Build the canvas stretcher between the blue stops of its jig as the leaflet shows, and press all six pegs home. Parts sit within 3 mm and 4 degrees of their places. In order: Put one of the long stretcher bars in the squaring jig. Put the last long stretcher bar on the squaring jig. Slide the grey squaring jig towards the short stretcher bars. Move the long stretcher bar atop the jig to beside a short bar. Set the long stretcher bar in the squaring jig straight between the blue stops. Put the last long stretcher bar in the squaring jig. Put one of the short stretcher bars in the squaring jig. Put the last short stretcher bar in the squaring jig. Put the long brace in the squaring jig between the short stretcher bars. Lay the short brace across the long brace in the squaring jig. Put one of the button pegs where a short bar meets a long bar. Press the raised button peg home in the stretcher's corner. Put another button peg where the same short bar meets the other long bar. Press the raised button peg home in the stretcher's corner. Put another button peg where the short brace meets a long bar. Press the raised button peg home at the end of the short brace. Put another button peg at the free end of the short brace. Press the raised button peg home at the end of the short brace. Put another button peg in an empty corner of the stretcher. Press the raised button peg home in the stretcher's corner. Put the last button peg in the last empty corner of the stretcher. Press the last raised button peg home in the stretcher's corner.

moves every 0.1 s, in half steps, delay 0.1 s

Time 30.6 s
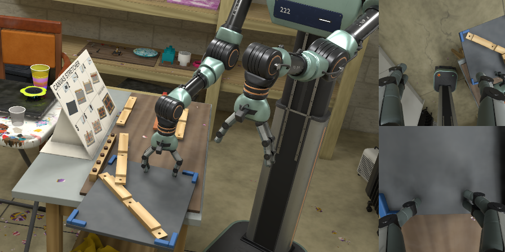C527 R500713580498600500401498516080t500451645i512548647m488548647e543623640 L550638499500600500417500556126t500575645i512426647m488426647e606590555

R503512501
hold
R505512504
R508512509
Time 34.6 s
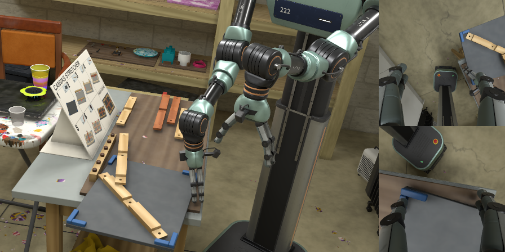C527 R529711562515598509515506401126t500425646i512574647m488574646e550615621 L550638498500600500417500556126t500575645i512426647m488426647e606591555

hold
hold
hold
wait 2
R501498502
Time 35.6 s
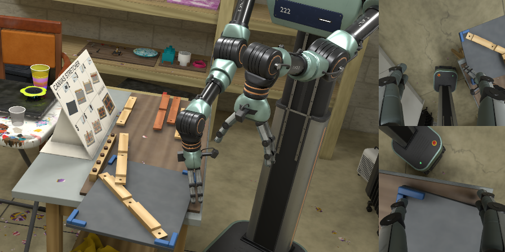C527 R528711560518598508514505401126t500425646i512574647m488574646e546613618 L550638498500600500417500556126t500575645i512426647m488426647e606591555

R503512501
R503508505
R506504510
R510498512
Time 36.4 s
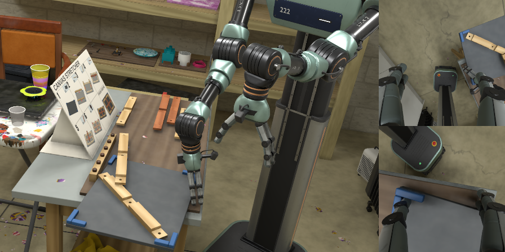C527 R529713562519598506515504401124t500433649i512574647m488574646e548615622 L550638498500600500417500556126t500575645i512426647m488426647e606591555

R527504558503502493500t500489495
R526502559t500487495
R522500554501502494500t500487494
R518500548t500486494
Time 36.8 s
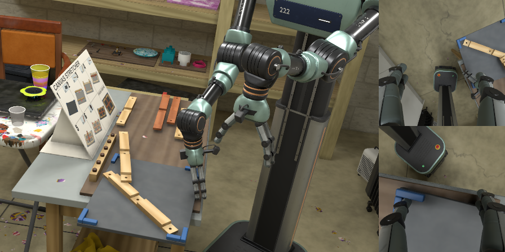C527 R532713571522597507517503401126t500430647i512574647m488573646e553621631 L550638498500600500417500556126t500575645i512426647m488426647e606591555

R512500535t500486494
Rt500486494m500501500
Rt500486494
Rt500486493
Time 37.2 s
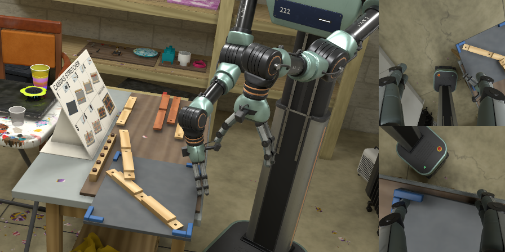C527 R533713574522597506518502402126t500428646i512574647m488573647e555623635 L550638498500600500417500556126t500575645i512426647m488426647e606591555

R506500513t500486493
R505502516506506498500t500485493m500501500
R507502519509506499500
R508504528t500485493m500501500
R510504534t500485493m500501500
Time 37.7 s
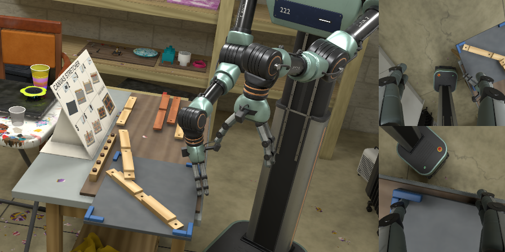C527 R533713575522597507518503402126t500427646i512574647m488575647e555623635 L550638498500600500417500556126t500575645i512426647m488426647e606591555

R510504546509508499500
R510504557t500484492
R511504566m500499500
R513504572t500482491m500498500
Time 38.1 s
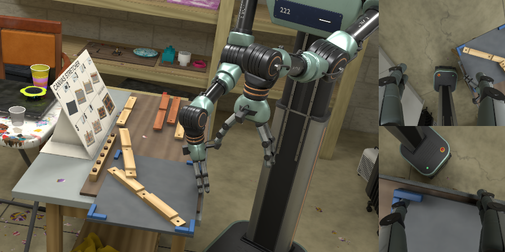C527 R534713581522597508519504402126t500428647i512574647m488576646e558625641 L551638498500600500417500556126t500575645i512426647m488426647e606591555

R512504575507512500500t500482491
R512504575t500482491
R511502574t500482491m500498501
R511502574t500482491
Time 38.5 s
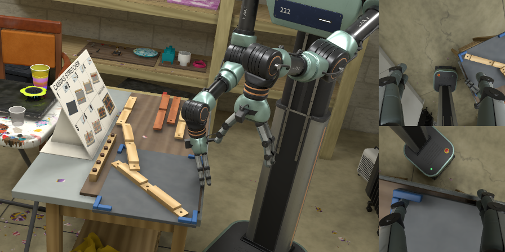C527 R536714593522597508519504402126t500426646i512574647m488574646e562627653 L551638498500600500417500556126t500575645i512426647m488426647e606591555

R509502570507512500500t500483491
R509502567507514500500
R510502565
R510504560m500501500
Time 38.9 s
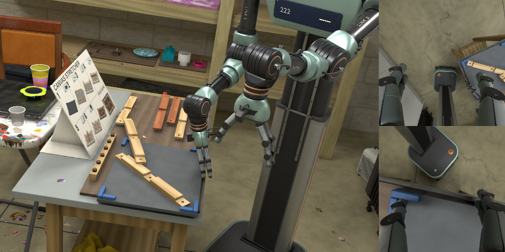C527 R537714604523597507517504402126t500424646i512574647m488572647e565628663 L550638498500600500417500556126t500575645i512426647m488426647e606590555

R508504554t500485491m500502499
R508502550
R507504541
R506502532
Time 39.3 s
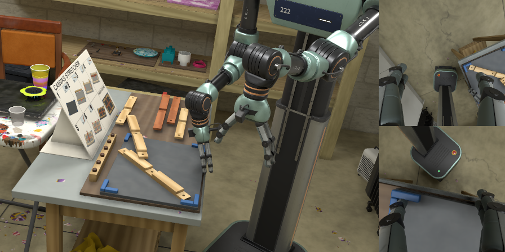C527 R538713612522597508517504402126t500425645i512574647m488574647e566627669 L550638498500600500417500556126t500575645i512426647m488426647e606590555

hold
hold
hold
hold
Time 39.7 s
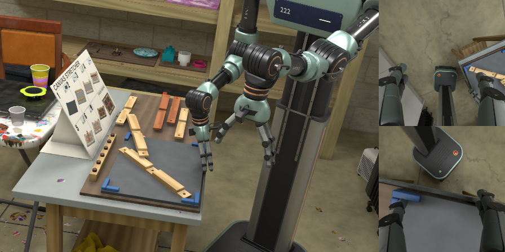C527 R538713613522597508517505402126t500425645i512574647m488574646e567627670 L551638498500600500417500556126t500575645i512426647m488426647e606591555

R502500506503504501500
R501496497500496500500
R499486498t500485493
R499472503503500501500t500489494
R499460503t500502501
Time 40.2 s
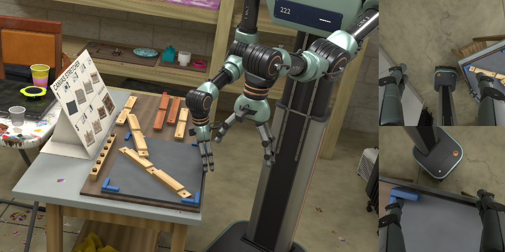C527 R538712613522597509520504402126t500411639i512574647m488574646e567627670 L550638499500600500417500556126t500575645i512426647m488426647e606590555

R495452503500504500500t500516507i500495500m500495500
R470456516499520503500t500525507i500488500m500487500
R442466532499538506500m500488500
R416478546497554507500t500514501i500490499m500489500
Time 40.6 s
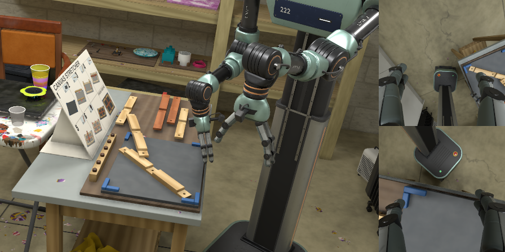C527 R534703614521597507511505401118t500430645i512566647m488565647e563627677 L551638498500600500417500556126t500575645i512426647m488426647e606590555

R404490554498562508500t500507500i500490500m500488500
R398492555498568508500t500505500i500489500m500488500
R398492555499568510500t500505500i500488500m500488500
R401492553499568510500t500505500i500489500m500488500
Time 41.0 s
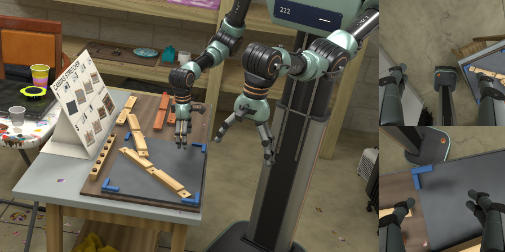C527 R514701625517599497467503406095t500440646i512553647m488551647e544620692 L550638499500600500417500556126t500575645i512426647m488426647e606590555

R404492551502566511500t500508500i500489500m500488500
R403492552504566510500t500509500i500488500m500488500
R401492553504568510500t500510500i500488500m500488500
R399492554504568510500t500510500i500488500m500495500
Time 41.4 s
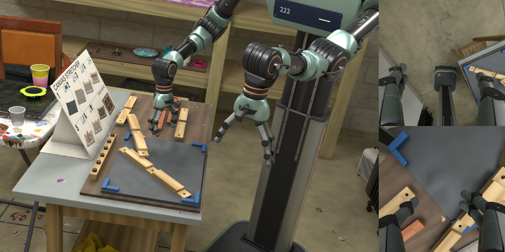C527 R493700635507599493427501432072t500449646i512540647m488537647e530611701 L550638499500600500417500556126t500575645i512426647m488426647e606590555

R404492551505564508500t500510500i500495500m500495500
R418492542506554506500t500509500i500496500m500497500
R439494531505542504500t500511500i500498500
R468502517502524503500t500503499i500495499m500496499
